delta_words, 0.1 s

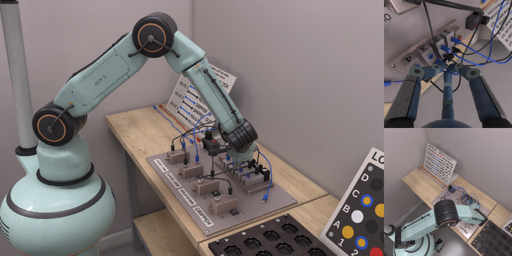R 155 640 1104, 13 66 74, 32 -73 60, 8, tips 0 -15 146, 9 4 147, -9 5 147. Camera 755, -1 44 90, 100 2 0

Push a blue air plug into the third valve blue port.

R right 0 close 3t500500500i498500499m502499499
